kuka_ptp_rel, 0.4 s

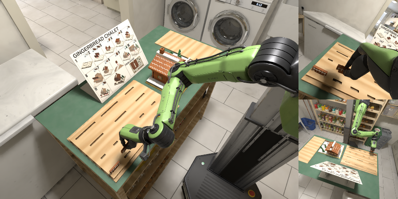R joints -16 51 117 -101 109, 358 -490 113, 17 -18 -97, -3 -98 18, 0, tips 15 35 124, 17 53 126, 7 45 63, -10 42 57. Torso joints 811. Base. Camera 574 -211 836, -50 -37 -78, -58 82 -1

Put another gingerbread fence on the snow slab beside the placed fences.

PTP_REL {A1 0.00, A2 0.10, A3 0.09, A4 -0.10, A5 0.03}
GRIP(0.1)
SET_torso({t1 39.9})
